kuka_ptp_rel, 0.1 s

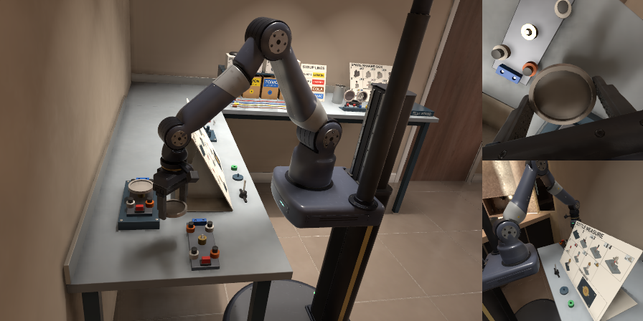R joints -17 46 84 0 51 -122, 518 141 114, -1 0 -100, 65 76 -1, 78. Torso joints 593. Base. Camera 554 989 676, -22 -88 -43, -98 19 11

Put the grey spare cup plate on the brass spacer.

PTP_REL {A1 -0.76, A2 -0.68, A3 1.88, A4 0.13, A5 -1.39, A6 -3.13}
GRIP(68.1)
